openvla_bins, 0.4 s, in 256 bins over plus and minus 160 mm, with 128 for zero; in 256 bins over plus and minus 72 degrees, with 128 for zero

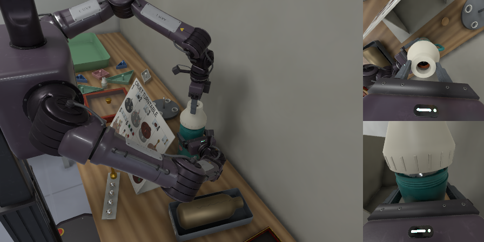R 42 50 1153, -40 -48 78, 92 -20 34, 103. L 54 -61 1057, -8 76 64, 25 -61 75, 63. Base. Camera 1697, 8 -76 -64

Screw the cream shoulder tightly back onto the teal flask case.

128 128 128 128 128 128 216 127 133 131 128 128 128 123 128 128 128
